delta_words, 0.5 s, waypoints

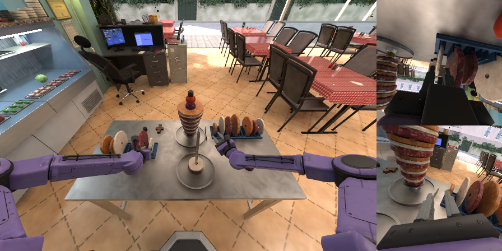R 173 582 491, -28 27 92, 85 -38 37, 28. L -235 607 418, -1 64 77, -100 0 -1, 23. Base. Head 0 45. Camera 719, 0 70 71, 100 0 0

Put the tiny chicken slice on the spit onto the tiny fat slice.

R right 19 down 4 away 67 tipnear 23 cw 24 tipleft 14 L right 0 B500500500
